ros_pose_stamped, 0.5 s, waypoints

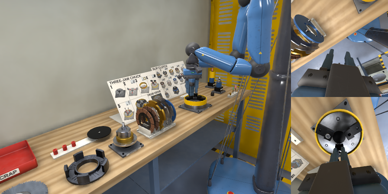R 393 -41 108, 0 0 -100, -68 73 0, 12. L 340 229 218, 1 0 -100, -93 -36 -1, 38. Base. Camera 166 1216 533, 40 -86 -33, -91 -40 -7
right_pose: {position: {x: 0.3931, y: -0.0410, z: 0.1084}, orientation: {x: -0.368, y: 0.930, z: 0.001, w: 0.001}}
right_gripper: {position: 0.0118}
left_pose: {position: {x: 0.3402, y: 0.2287, z: 0.2181}, orientation: {x: -0.824, y: 0.567, z: -0.003, w: 0.002}}
left_gripper: {position: 0.0379}
base: {forward: 0.0000, left: 0.0000, turn_left: 0.000}

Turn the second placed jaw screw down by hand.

right_pose: {position: {x: 0.3926, y: -0.0412, z: 0.1088}, orientation: {x: -0.549, y: 0.836, z: 0.002, w: 0.001}}
right_gripper: {position: 0.0268}
left_pose: {position: {x: 0.3402, y: 0.2285, z: 0.2181}, orientation: {x: -0.824, y: 0.567, z: -0.003, w: 0.002}}
base: {forward: 0.0000, left: -0.0001, turn_left: 0.000}
